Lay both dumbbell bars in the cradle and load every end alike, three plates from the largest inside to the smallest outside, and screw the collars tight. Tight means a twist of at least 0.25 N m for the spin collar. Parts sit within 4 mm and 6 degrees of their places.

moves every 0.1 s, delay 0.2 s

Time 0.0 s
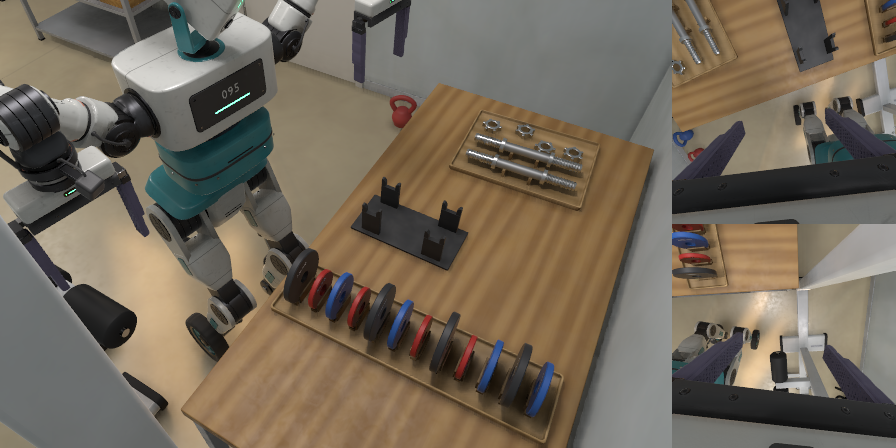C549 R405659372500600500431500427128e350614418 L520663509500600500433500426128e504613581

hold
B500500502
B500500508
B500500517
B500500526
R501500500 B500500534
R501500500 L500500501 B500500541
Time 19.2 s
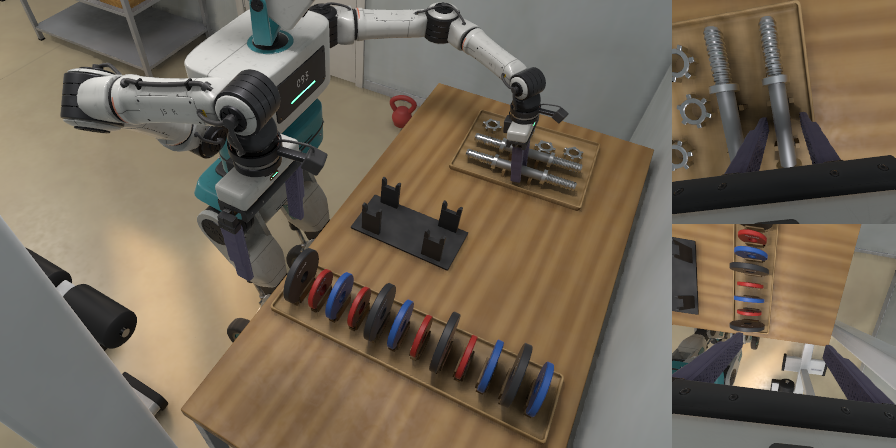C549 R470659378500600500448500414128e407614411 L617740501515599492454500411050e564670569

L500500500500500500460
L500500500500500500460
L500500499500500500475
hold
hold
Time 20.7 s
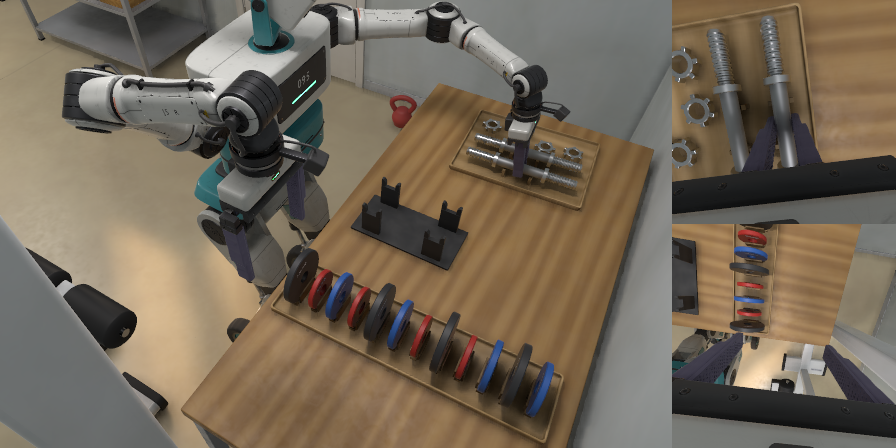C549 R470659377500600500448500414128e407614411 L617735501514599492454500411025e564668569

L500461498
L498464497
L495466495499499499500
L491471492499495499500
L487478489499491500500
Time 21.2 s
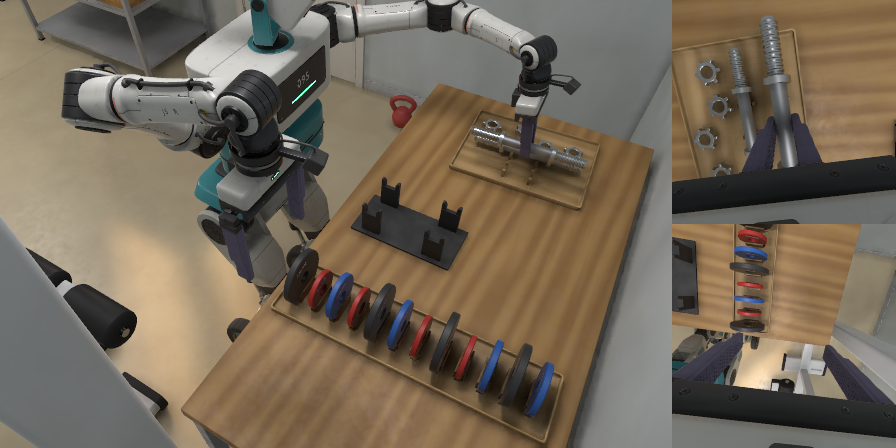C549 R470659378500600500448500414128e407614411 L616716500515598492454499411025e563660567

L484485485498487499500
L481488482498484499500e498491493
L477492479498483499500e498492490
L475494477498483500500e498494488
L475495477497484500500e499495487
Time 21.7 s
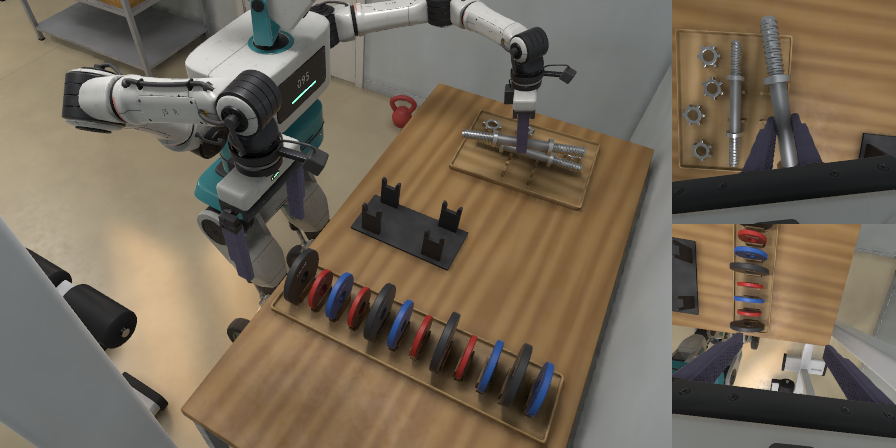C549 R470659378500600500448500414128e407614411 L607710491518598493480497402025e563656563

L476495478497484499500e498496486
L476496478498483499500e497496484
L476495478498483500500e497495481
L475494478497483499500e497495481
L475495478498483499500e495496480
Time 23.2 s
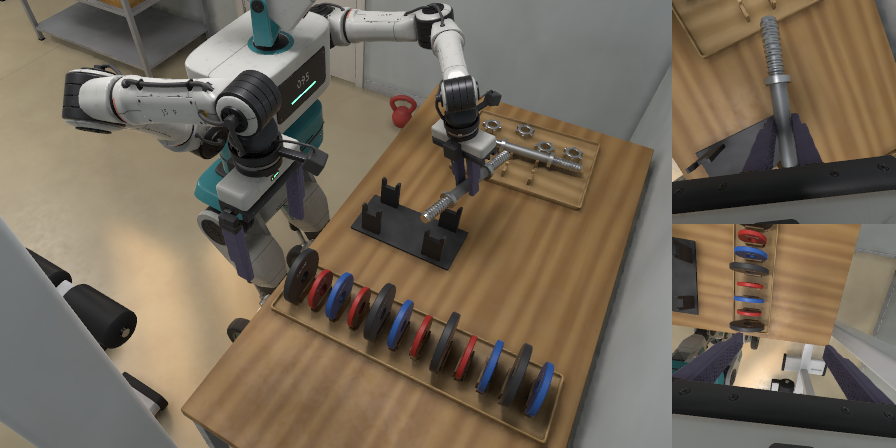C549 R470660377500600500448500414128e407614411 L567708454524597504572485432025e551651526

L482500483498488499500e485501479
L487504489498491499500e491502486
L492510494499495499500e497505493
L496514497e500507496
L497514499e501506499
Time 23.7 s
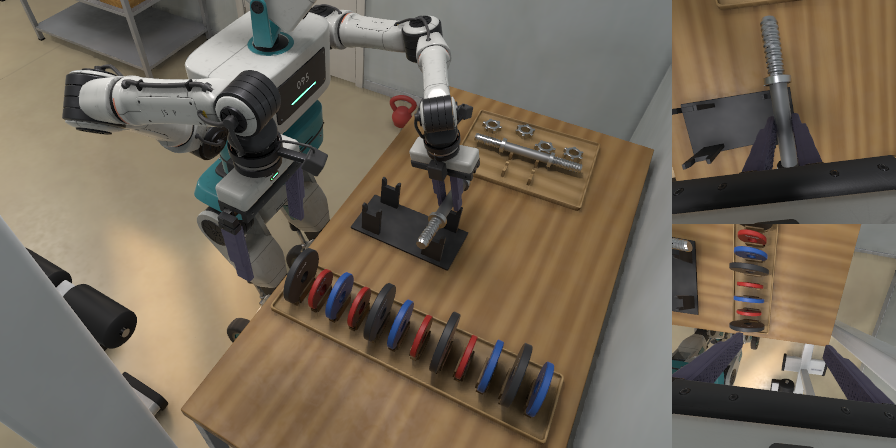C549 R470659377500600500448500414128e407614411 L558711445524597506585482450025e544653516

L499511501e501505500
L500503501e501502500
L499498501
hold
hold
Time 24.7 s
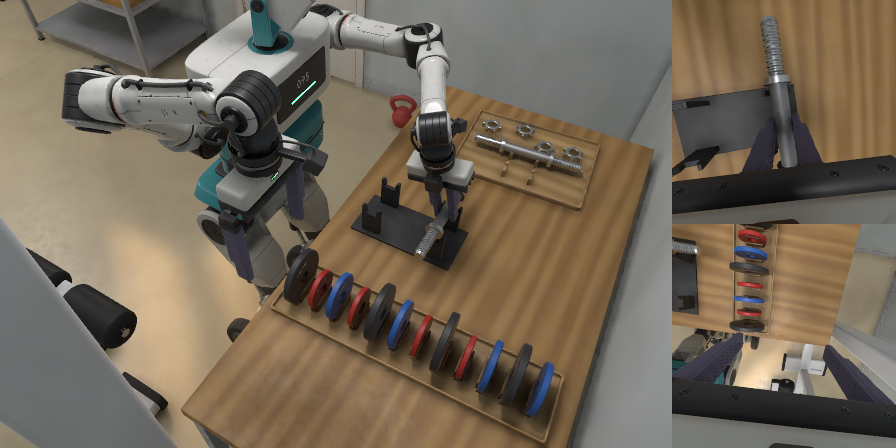C549 R470660377500600500448500414128e407614411 L557718445524597506585482451025e545656516

L499501500
L499501501
L499502501
L499502501
L499502501
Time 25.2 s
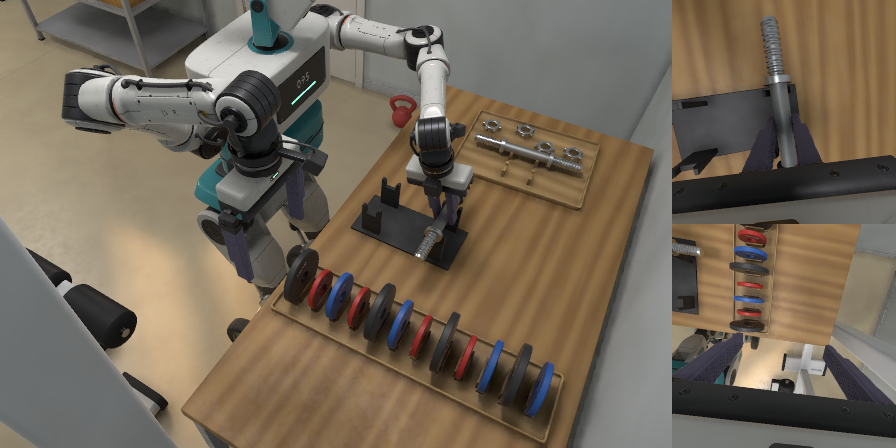C549 R470660377500600500448500414128e407614411 L557722446524597506585482451025e546657517

L500502501
L500502501
L499501500500499500500
L499500500
L499501500
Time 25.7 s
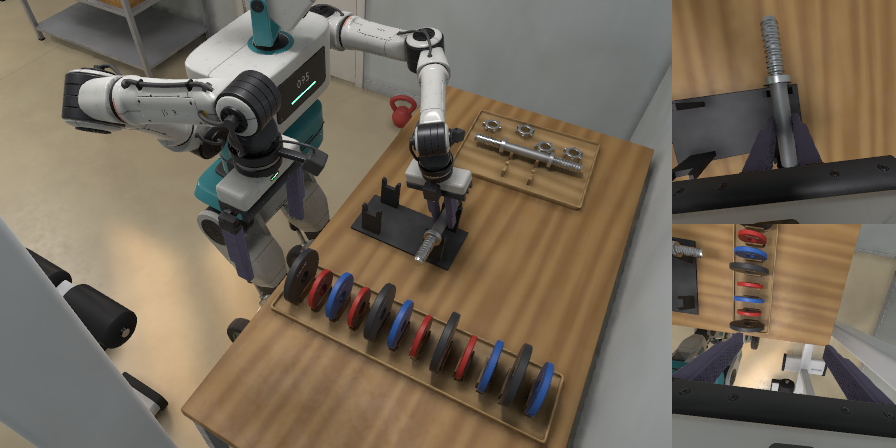C549 R470660377500600500448500414128e407614411 L557725446523597506586482451025e546659517

L499502500
L499500500
hold
hold
L499496500
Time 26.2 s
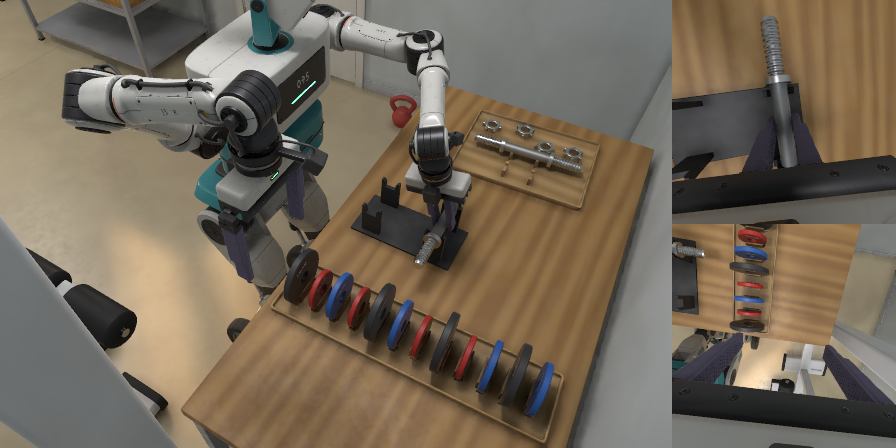C549 R470660377500600500448500414128e407614411 L557727446524597506586482451025e546660517

hold
hold
hold
L500500500500500500519
hold
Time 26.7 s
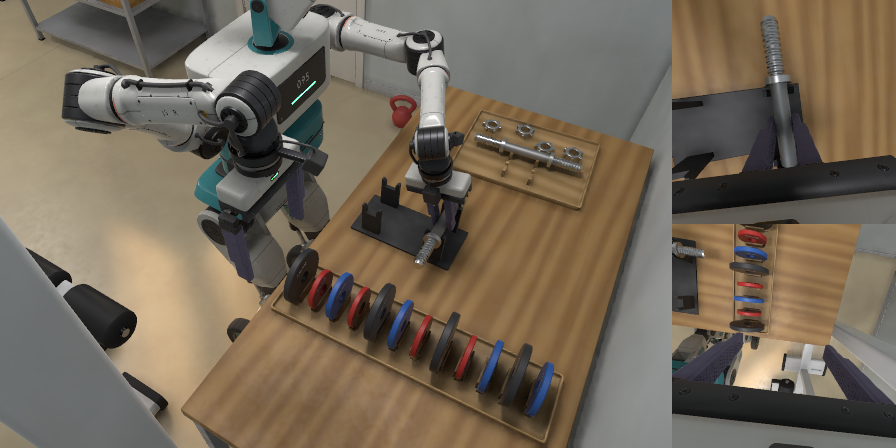C549 R470660377500600500448500414128e407614411 L557727446523597506586482451025e546660517

hold
hold
hold
hold
hold
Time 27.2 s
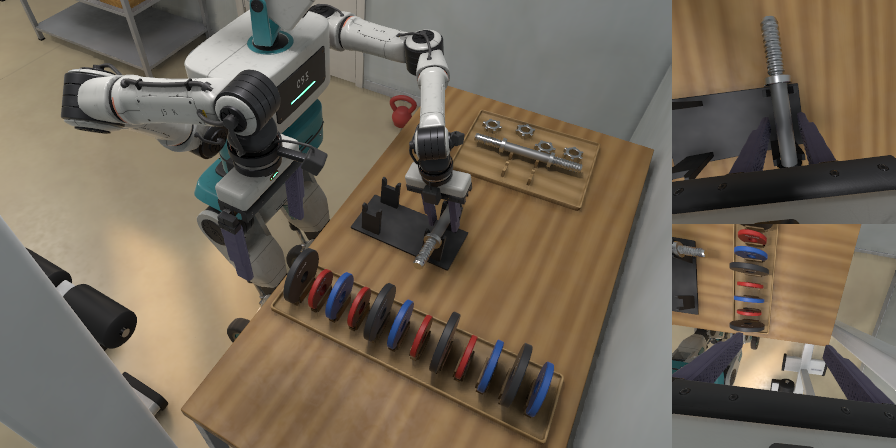C549 R470660378500600500448500414128e407614411 L557726446524597506586482451044e546660516

hold
hold
hold
hold
hold
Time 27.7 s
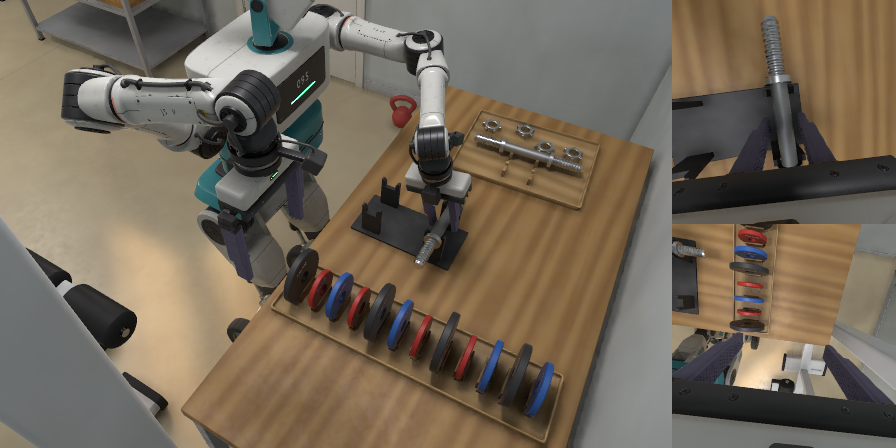C549 R470660378500600500448500414128e407614411 L557727446524597506586482451044e546660516

L498492500
L495484499
L493476499
L492471500
L494469500
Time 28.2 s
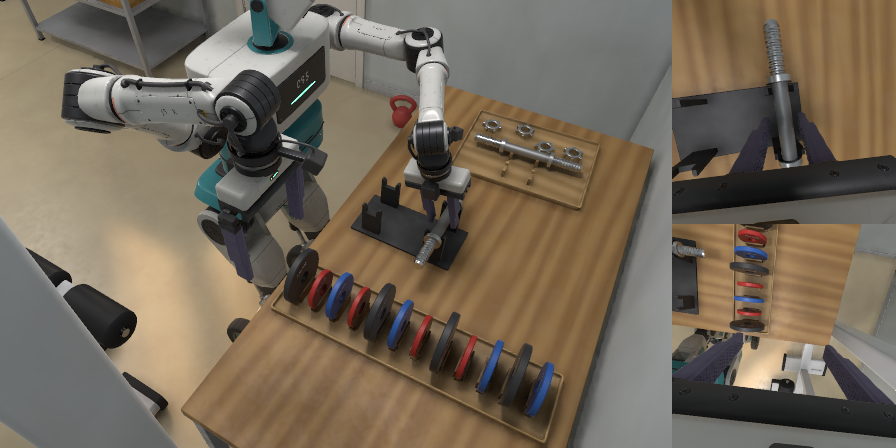C549 R470659378500600500448500414128e407614411 L556720445524597506586482451044e545657516

L498471502500501500500
L505478509501506500500
L513487516502511500500
L520496524502515501500
L525501528502517501500
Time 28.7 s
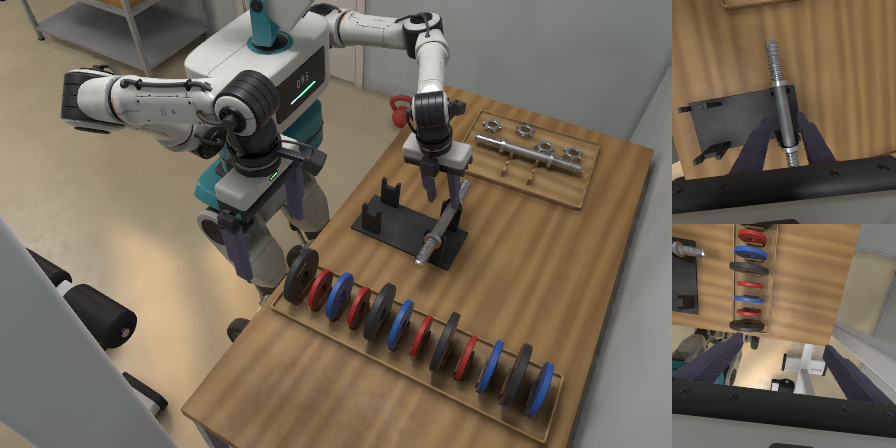C549 R470660378500600500448500414128e407614411 L557707449524597505581483444044e547650520

L528504530503518501500
L529505529503518501500
L529504530502517501500
L528504531502517500500
L528504531503518500500
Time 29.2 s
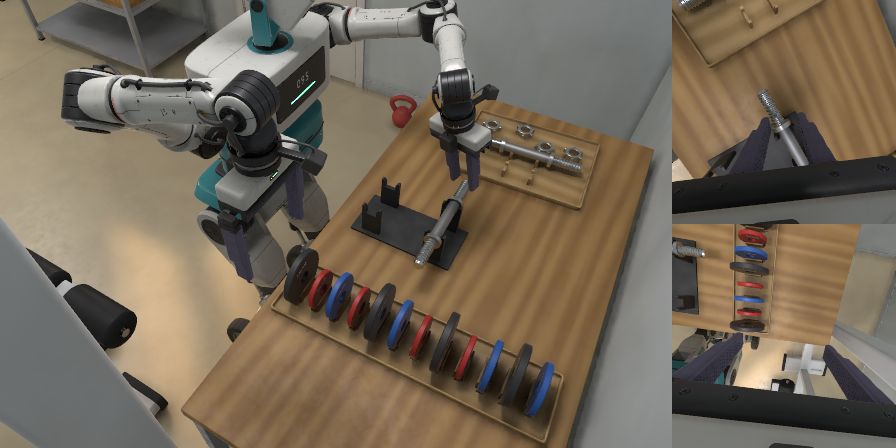C549 R470660377500600500448500414128e407614411 L572709465524597500557486419044e557651540

L528504532503518501500
L528503532503517501500
L529503532502517501500
L529504531502518501500
L528504531503518500500
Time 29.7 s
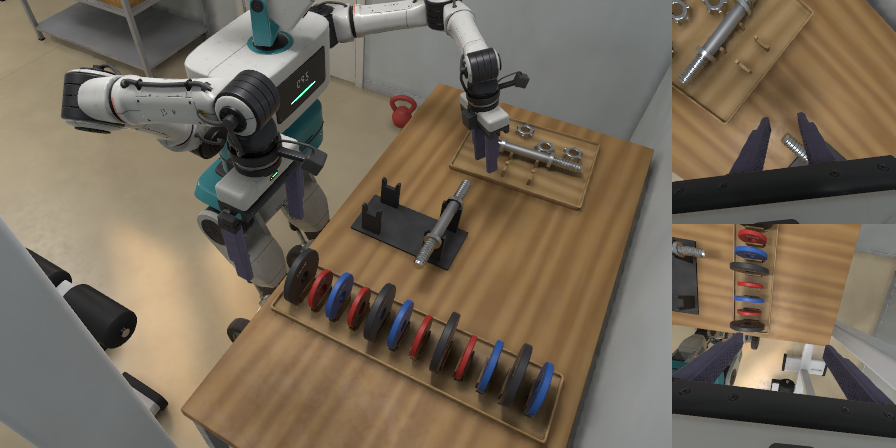C549 R470659378500600500448500414128e407614411 L588711483522597496527490404044e562655559

L527503530503518500500
L528503530502518500500
L528503530502517500500
L527503531503517500500
L527503531503518500500
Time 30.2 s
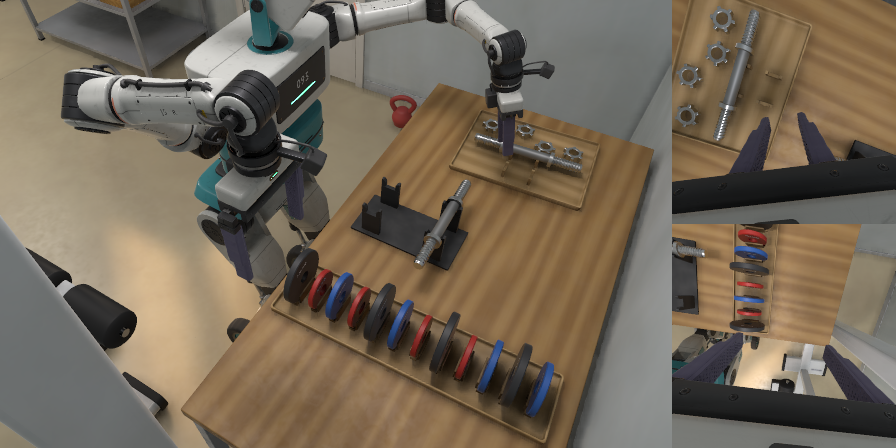C549 R470659378500600500448500414128e407614411 L604713500520598493493495400044e563658573

L528503531502518501500
L526506529502518501500
L522510525502517500500
L519516518502512499500
L517521512502507499500
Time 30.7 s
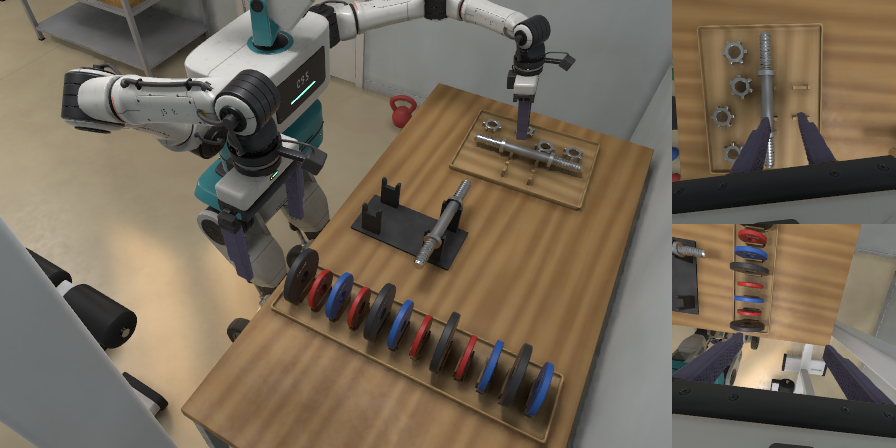C549 R470659378500600500448500414128e407614411 L618716516515598491460498409044e562661581

L513526506
L508529501
L505529498
L504527497
L502521497
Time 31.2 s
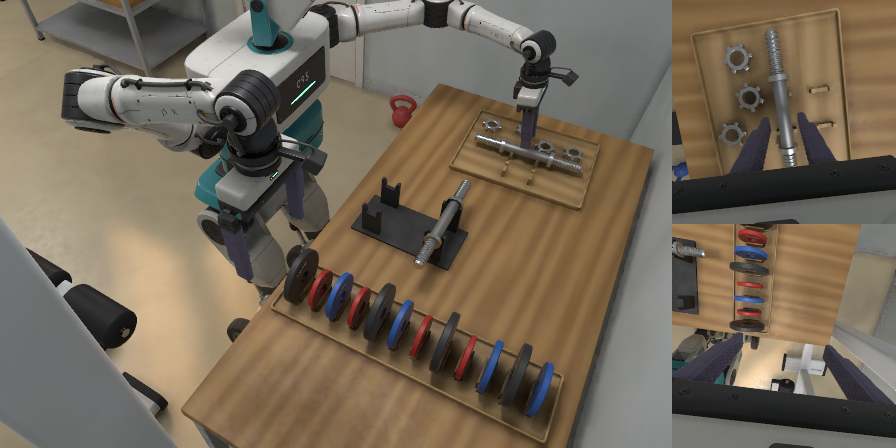C549 R470659378500600500448500414128e407614411 L624730519515598492454500411044e563667579

L502516498
L502512499e501501497
L502511499
L501506499
hold
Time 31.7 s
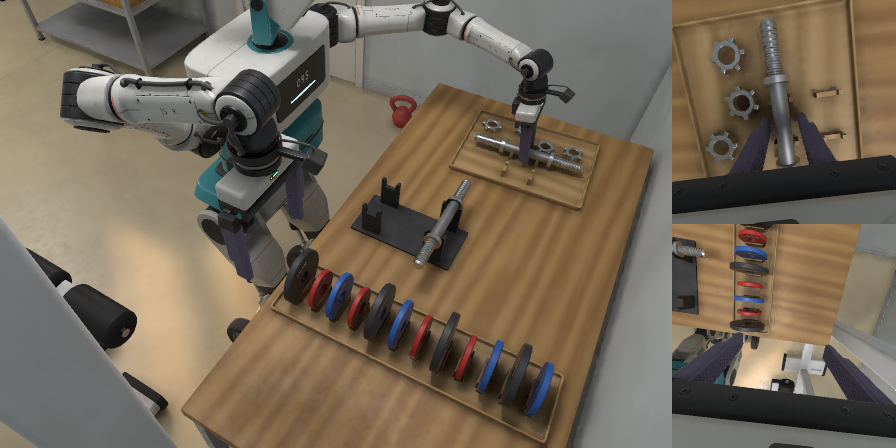C549 R470659378500600500448500414128e406613411 L625739518515598492454500411044e563670577

hold
L500499500500500500460
L500500500500500500460
L500500500500500500460
L500500500500500500460
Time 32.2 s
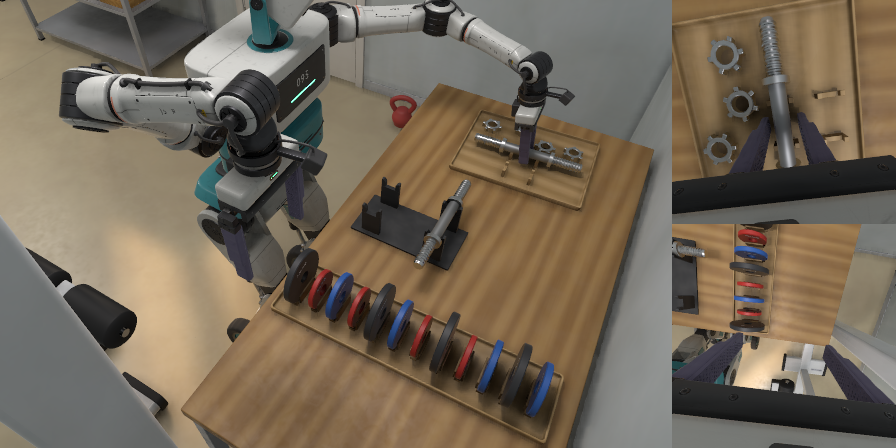C549 R470659378500600500448500414128e406613411 L625740518516598492454500411042e563670577

L499500499499501500476
hold
L500500499500500500500
hold
hold
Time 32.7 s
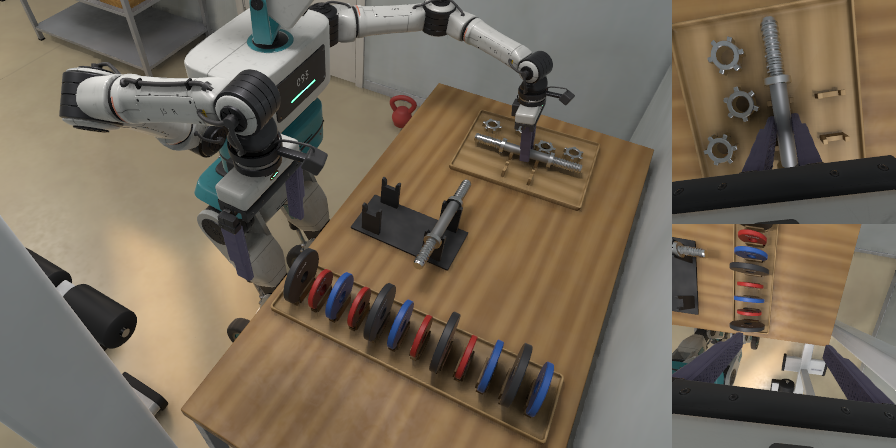C549 R470659378500600500448500414128e406613411 L625740518516598492454500411025e563670578

hold
hold
hold
L500493499
L500484499
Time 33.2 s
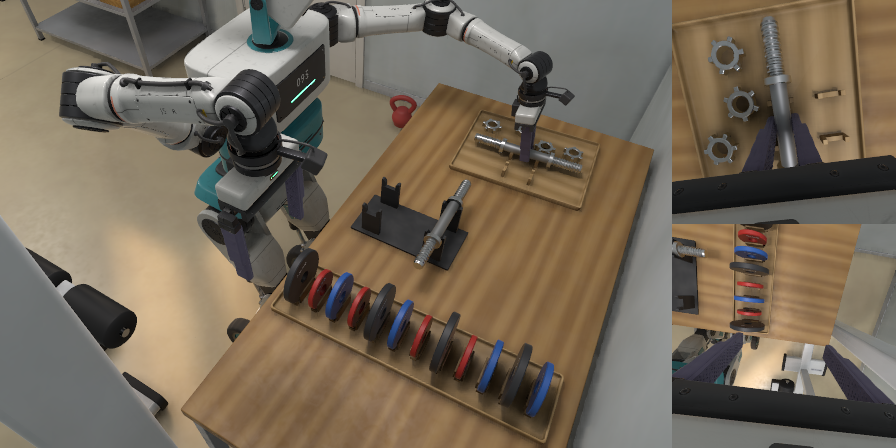C549 R470659378500600500448500414128e406613411 L625740518516598492454500411025e563670578

L500471499
L501462498
L500458499
L499459500
L497462498
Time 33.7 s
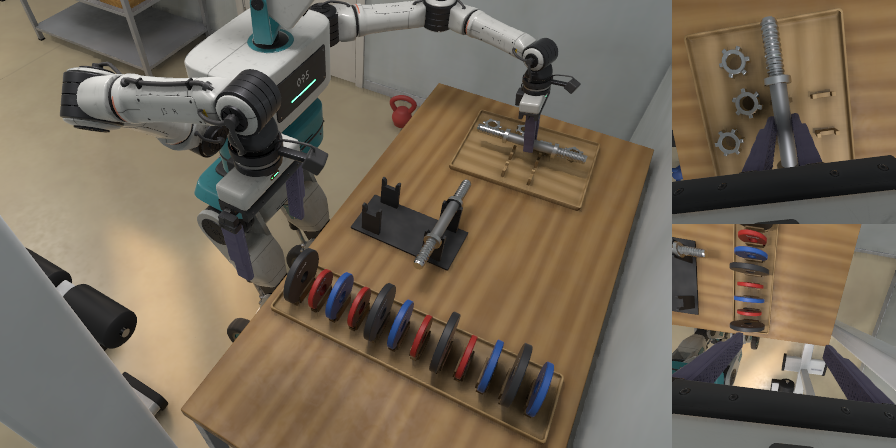C549 R470659378500600500448500414128e406613411 L626727517515599492454500411025e563665577

L493466496500499500500
L487471493500495500500
L481477490500491500500
L472483486500487500500
L464489482499485500500
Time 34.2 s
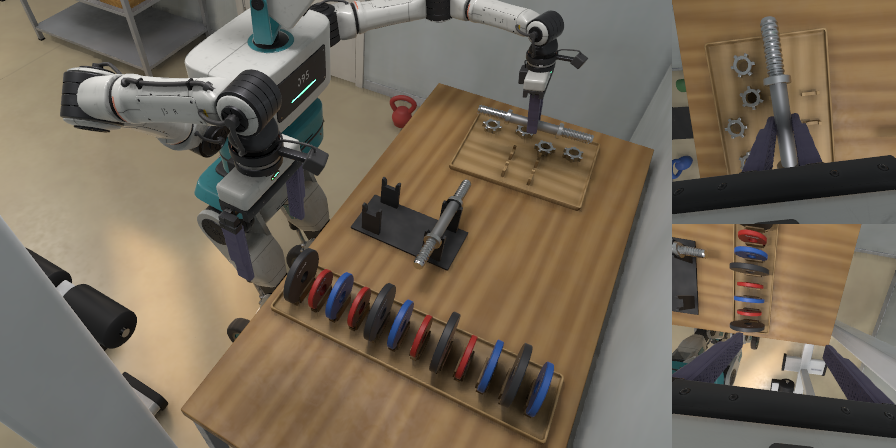C549 R470659378500600500448500414128e406613411 L620711514516599493461500408025e562658576

L460494480499484500500
L458496479500483500500
L457496478500483501500
L457496479500483501500e500493488
L457496479500483500500e500492485
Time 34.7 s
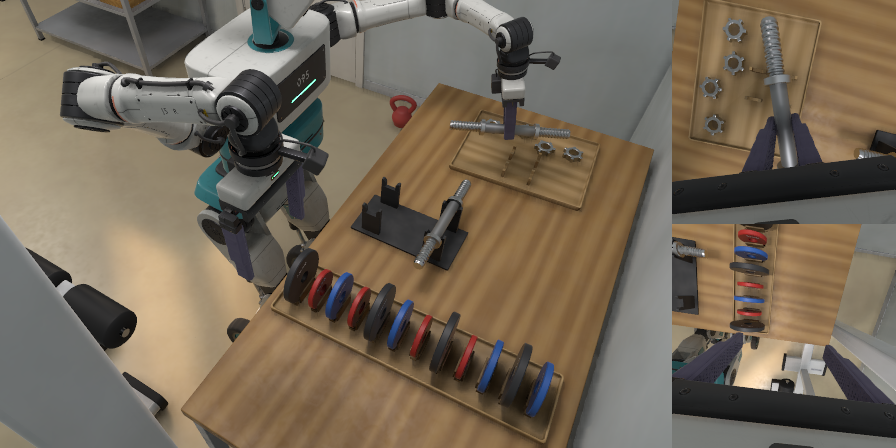C549 R470659378500600500448500414128e406613411 L599709504518598499493500400025e562656575

L457495478500483500500e500493481
L457495478499483501500e500494479
L458495480499483501500e499494478
L459496480500484500500e498493475
L459496480500484500500e497493472
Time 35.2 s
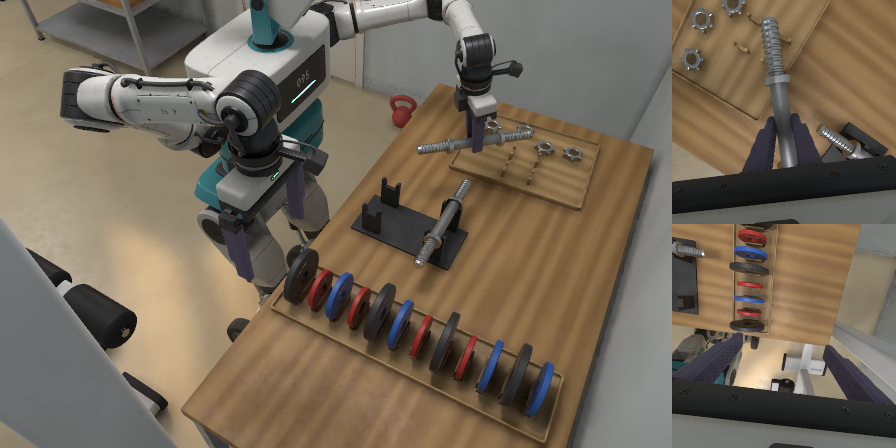C549 R470660377500600500448500414128e406613411 L576709492517598504528499404025e562653564

L458495479500483500500e495493471
L457494479500483501500e494492469
L457495479500483500500e492493469
L458497479499483500500e489487470
L458498480499483500500e486483471
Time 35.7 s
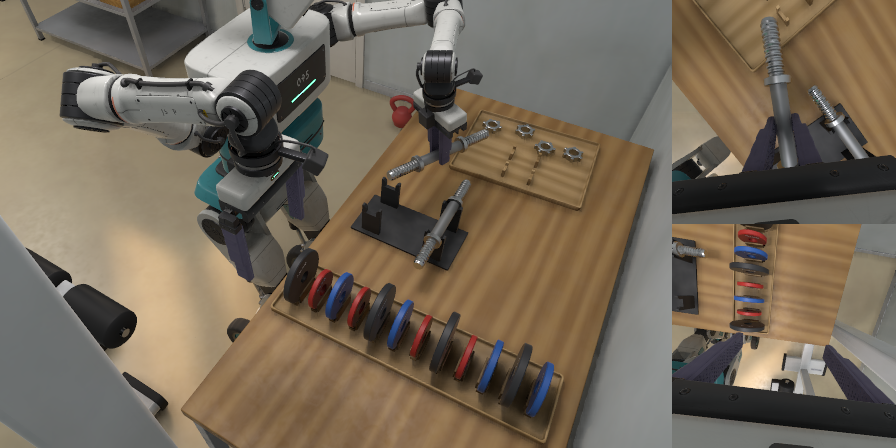C549 R470659377500600500448500414128e406613411 L552708480515598510558500419025e559649547

L459496479499483500500e484485470
L458497480500483500500e484492469
L459497480500484500500e484495470
L467499484499487500500e486497477
L477503489499491500500e490500484
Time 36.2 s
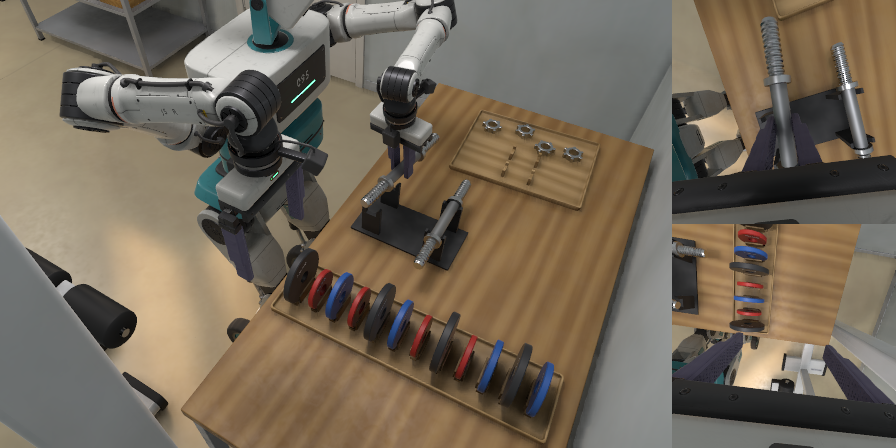C549 R470659377500600500448500414128e406613411 L529709469511598514582499443025e551644529

L488510494500496501500e496504491
L494515497500499501500e500507495
L498515500e501507498
L499511501e501505499
L499504501e501502499
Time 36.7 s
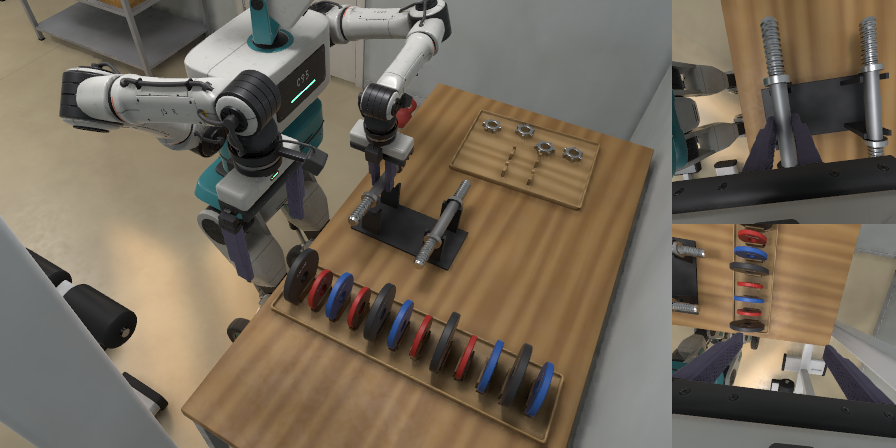C549 R470660377500600500448500414128e406613411 L523716466509599515587500450025e548647524

hold
hold
hold
L500497500
L500498500
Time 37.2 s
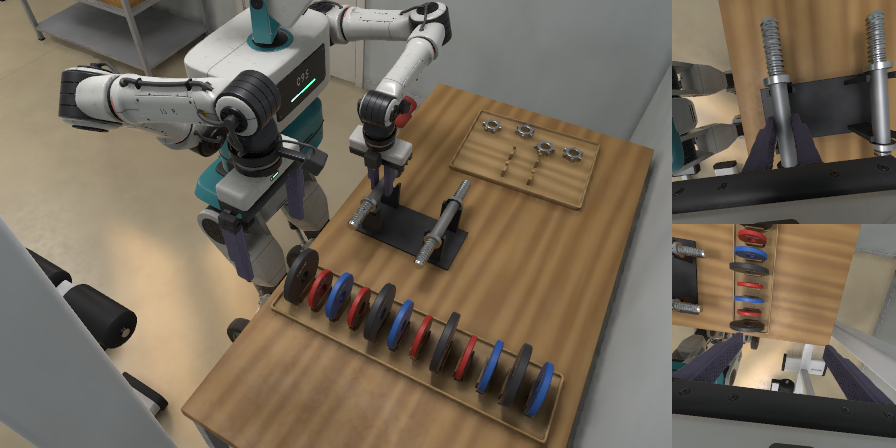C549 R470660377500600500448500414128e406613411 L522718466509599515586500450025e549648524

L500500500
L500502499
L500502500
L500501500
L500501500
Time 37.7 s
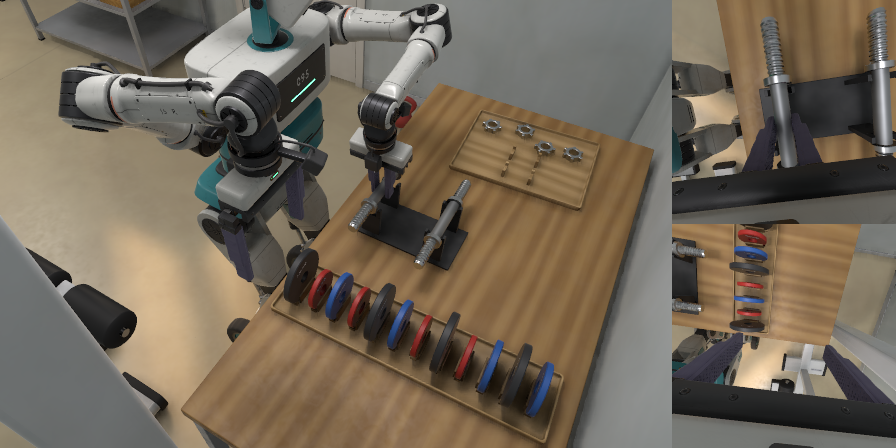C549 R470660377500600500448500414128e406613411 L523720466509599515586500450025e549649524

L500502500
L499502500
L499502500
L500501499
L500501499
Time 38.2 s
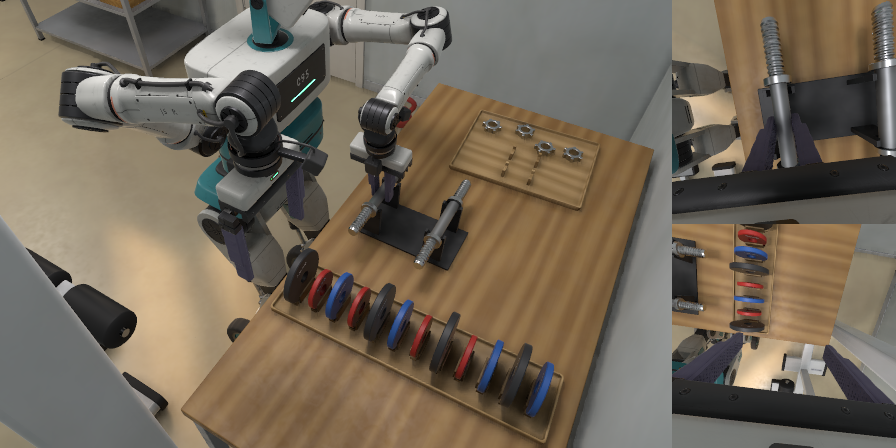C549 R470660377500600500448500414128e406613410 L523723466509599515586500450025e549650523

L500501500
L500502500
L500502500
L500501499
hold
